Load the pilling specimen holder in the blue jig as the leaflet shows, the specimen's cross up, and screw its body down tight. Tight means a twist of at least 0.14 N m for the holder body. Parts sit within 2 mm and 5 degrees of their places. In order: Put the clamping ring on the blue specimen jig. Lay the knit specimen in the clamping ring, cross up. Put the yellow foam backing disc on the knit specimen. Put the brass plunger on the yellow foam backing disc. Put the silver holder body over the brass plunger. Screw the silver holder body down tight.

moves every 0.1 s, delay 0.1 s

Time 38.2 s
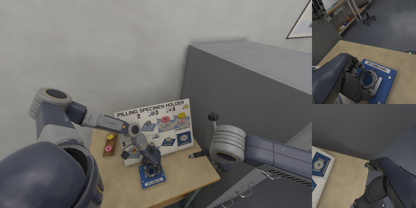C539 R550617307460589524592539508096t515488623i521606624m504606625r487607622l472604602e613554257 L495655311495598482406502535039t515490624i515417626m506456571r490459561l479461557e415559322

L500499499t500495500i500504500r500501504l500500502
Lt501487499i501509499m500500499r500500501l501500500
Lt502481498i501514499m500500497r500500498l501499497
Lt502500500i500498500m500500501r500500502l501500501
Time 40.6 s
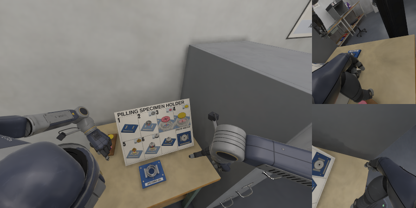C539 R551617307460589524592539508096t515488623i521606624m504606625r487607622l472604602e613554257 L432642325507599486416513552035t515488624i515419625m506456574r490460566l479461560e391554288

L491500539509487506500
L494502530509489505500
L496504521507492504500
L498503510504495502500
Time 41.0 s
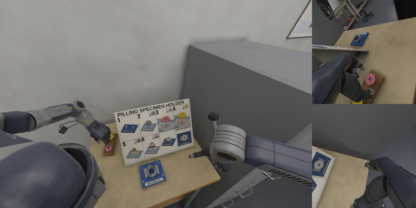C539 R551617307460589524592539508096t515488623i521606624m504606625r487607622l472604602e613554257 L427643341501600498408502539035t515488624i515419625m506456574r490460566l479461560e392555291

hold
L500500499501500500500
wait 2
Lt500503501i500496501
Lt500510501i500490501
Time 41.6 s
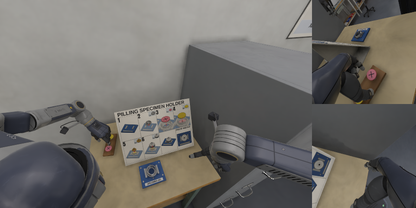C539 R551617307460589524592539508096t515488623i521606624m504606625r487607622l472604602e613554257 L427644343500600500407500536035t515488624i515419625m506456574r490460566l479461560e392555291

Lt500516501i500481500
Lt501517499i500481498
Lt500514498
Lt500509497i500494498
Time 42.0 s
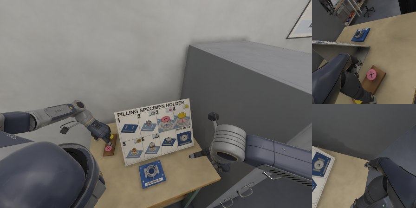C539 R551617307460589524592539508096t515488623i521606624m504606625r487607622l472604602e613554257 L427644343500600500407500536063t515505625i515398625m506456574r490460566l479461560e392555291

Lt500505498
hold
Lt500501500
hold
hold
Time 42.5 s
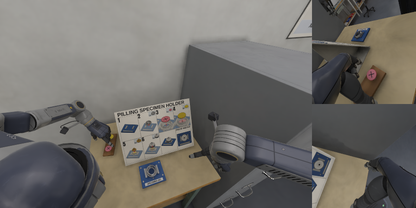C539 R551617307460589524592539508096t515488623i521606624m504606625r487607622l472604602e613554257 L427644343500600500407500536071t515512623i515395624m506456574r490460566l479461560e392555291

hold
hold
L506506497t500494501i500507501
L511515494t500489501i500512501
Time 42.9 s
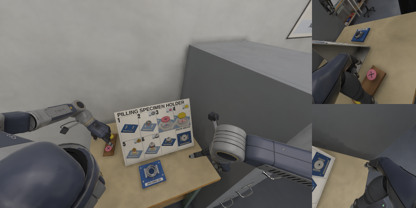C539 R551617307460589524592539508096t515488623i521606624m504606625r487607622l472604602e613554257 L427644343500600500407500536071t515512623i515396624m506456574r490460566l479461560e392555291

L512522493t500486501i500512501
L510524494500499501500t500488497i500507499
L506522496t500489491i500508489
L503518498t500487483i500510485
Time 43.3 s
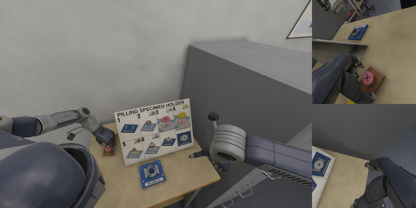C539 R551617307460589524592539508096t515488623i521606624m504606625r487607622l472604602e613554257 L432654341500600500406500535047t515496623i515410625m506456574r490460566l479461560e392560293

L501510498t501490488i501509487
Lt499497499i500503499m500500499r500500499l500500499
L500499499t500499497i500501496m500501500r500500501l500501500
Lt500499499i500502499m500500499r501500500
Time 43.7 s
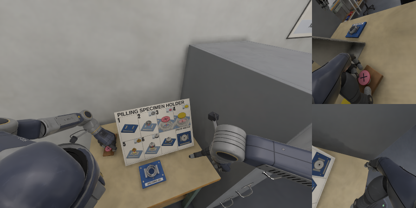C539 R551617307460589524592539508096t515488623i521606624m504606625r487607622l472604602e613554257 L432658341500600500406500535032t515485612i515420614m506456574r490460565l478461559e392563294

L500499499t500494496i501506497m500500497r500500498l501500498
Lt500499497i500501497m500499500r499500500l501500500
Lt500500501i500500499m500500499r499500499l500500499
Lt500499498i500500498m500500502r500500502l500500501
Lt501498499i501502499
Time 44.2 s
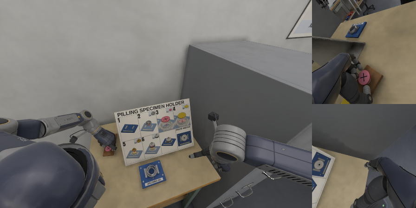C539 R551617307460589524592539508096t515488623i521606624m504606625r487607622l472604602e613554257 L432658341500600500406500535028t516483609i516423609m506456573r490460565l479461559e392563293

Lr500500501
Lt501496499i501506499
Li500505500
Li500505500
Lt500502500i500501500
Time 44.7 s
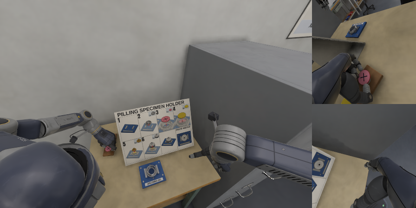C539 R551617307460589524592539508096t515488623i521606624m504606625r487607622l472604602e613554257 L432658341500600500406500535021t517479607i517429608m506456574r490460566l479461559e392563294

Lt500500499i501502499m500500499r500500498l500500499
Lm500500497r500500497l501500497
Lt500496499i500503499
Lm500500497r500500497
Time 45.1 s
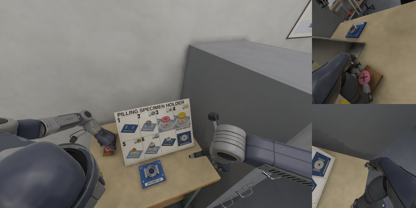C539 R551617307460589524592539508096t515488623i521606624m504606625r487607622l472604602e613554257 L432658341500600500406499535021t517479606i517430607m506456572r490460564l479461557e392563294

Lm500500497r500500497l500499498
Li500503500m500500497
Lm500500497r500499498l500499498
L500498498m500500497r500499498
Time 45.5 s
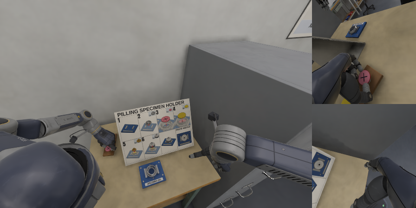C539 R551617307460589524592539508096t515488623i521606624m504606625r487607622l472604602e613554257 L432658341499600500406499535019t517478606i517430608m506456569r490460561l479460555e392563294

L500492496500501500500i501504499
L499486492499503500500
L497488483498507500500
L495494474498510500500
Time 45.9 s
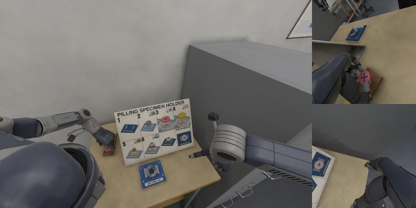C539 R551617307460589524592539508096t515488623i521606624m504606625r487607622l472604602e613554257 L431654338499600499408500538019t517477606i517431608m506456566r490459560l479460554e392561292

L497499472497511500500
L499501476497510500500
L500501485
hold
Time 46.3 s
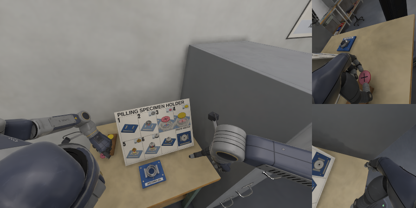C539 R551617307460589524592539508096t515488623i521606624m504606625r487607622l472604602e613554257 L430654328499600496414502552019t517477606i517431608m506456566r490459560l479460554e391558290

hold
hold
L504500488499504501500
L508502475499508502500
L515503467500509503500
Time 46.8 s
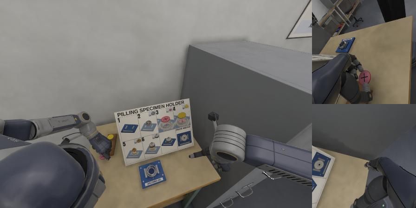C539 R551617307460589524592539508096t515488623i521606624m504606625r487607622l472604602e613554257 L431654326499600495416502554019t517477606i517431608m506456566r490459560l479460554e391557289

L524503465500508504500
L533502468500505504500
L541500474501501503500e503497508
L547499481502496502500
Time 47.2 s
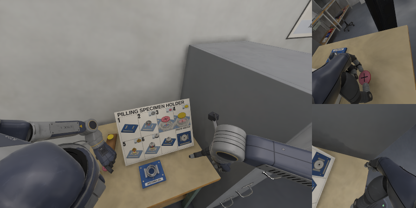C539 R551617307460589524592539508096t515488623i521606624m504606625r487607622l472604602e613554257 L440656312493600495422497563019t517477606i517431608m506456566r490459560l479460554e391554290

L551498487503493501500t500498500i500504498r500499499l500500499
L552496493503490501500
L551495498502488500500
L550495503502487498500
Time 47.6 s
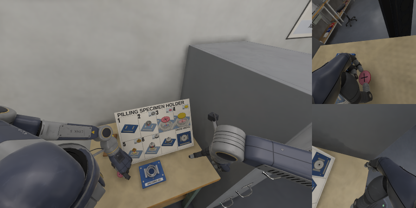C539 R551618307460589524592539508096t515488623i521606624m504606625r487607622l472604602e613555257 L461655307490599498417493555019t517477607i517431607m506456566r490459559l478460553e395553298

L550495506502486496500
L550495508503485495500e520504527
L547497508503485495500
L538500506502488495500
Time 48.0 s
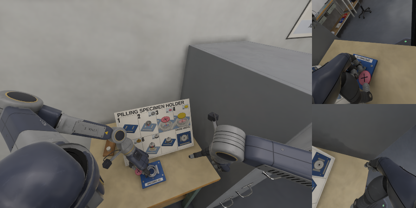C539 R550617307460589524592539508096t515488623i521606624m504606625r487607622l472604602e613554257 L483653309494600499407495537019t517477607i517431607m506456566r490458559l478460553e404553311

L527503504501491496500
L514503502501495497500
L504501500
hold
